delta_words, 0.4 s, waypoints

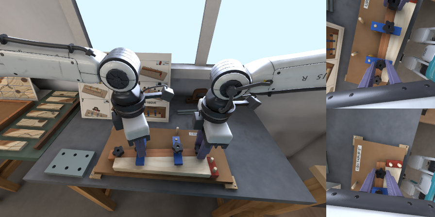R 122 376 210, 0 100 0, -3 0 -100, 34. L -73 355 207, 0 100 0, 36 0 -93, 34. Base. Camera 441, 0 67 74, 100 0 0

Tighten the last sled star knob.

R cw 53 close 7 L left 1 away 1 cw 53 close 6 B500500500
